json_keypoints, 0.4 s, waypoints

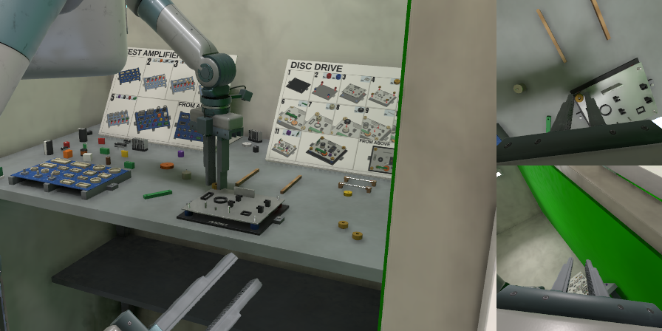R 221 -215 169, 81 36 46, 59 -43 -69, 30. L 389 447 41, 0 0 -100, 45 -89 0, 27. Base. Camera 23 -802 512, 32 89 -31, 94 -33 1
{"right": {"points": [123.6, -258.2, 114.0, 206.1, -203.8, 186.7, 235.4, -225.4, 152.2]}, "left": {"points": [389.1, 447.7, 161.0, 399.5, 426.2, 41.0, 378.0, 468.4, 41.0]}, "base": [0.0, 0.0, 0.000]}

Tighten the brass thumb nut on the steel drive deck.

{"right": {"points": [123.9, -258.7, 113.2, 205.7, -204.3, 186.5, 235.4, -225.7, 152.2]}, "left": {"points": [388.5, 446.8, 161.6, 392.8, 437.9, 41.5, 383.8, 456.2, 41.6]}, "base": [0.3, -0.6, 0.000]}
